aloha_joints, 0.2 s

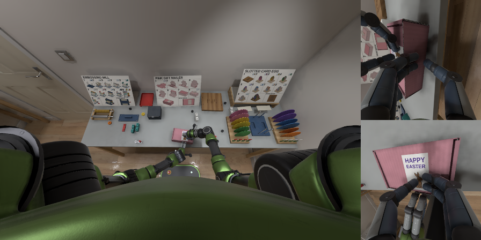R joints -6 -7 74 66 -65 73, 403 -54 75, 11 33 -94, -14 -93 -34, 7, tips 0 -14 146, 12 11 146, -12 10 146. L joints -57 -10 70 -8 -50 48, 345 -30 35, 76 -22 -61, -61 11 -79, 9, tips 0 14 145, 12 -13 147, -12 -13 147. Torso joints 844. Base. Head 0 64. Camera 93 0 1048, 43 0 -90, 0 -100 0
[-0.993, -0.174, 1.226, -0.142, -0.870, 0.841, 0.07, 0.000, 0.014, 0.145, 0.012, -0.013, 0.147, -0.012, -0.013, 0.147, -0.096, -0.129, 1.299, 1.160, -1.128, 1.283, 0.06, 0.000, -0.014, 0.146, 0.012, 0.011, 0.146, -0.012, 0.010, 0.146, 0.844, 0.000, 0.000, 0.000, -0.001, 1.122]

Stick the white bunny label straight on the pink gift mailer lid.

[-0.993, -0.174, 1.227, -0.142, -0.870, 0.840, 0.07, 0.000, 0.014, 0.145, 0.012, -0.013, 0.147, -0.012, -0.013, 0.147, -0.110, -0.165, 1.335, 1.164, -1.118, 1.290, 0.09, 0.000, -0.014, 0.146, 0.012, 0.014, 0.148, -0.012, 0.015, 0.148, 0.844, 0.000, 0.000, 0.000, 0.000, 1.122]
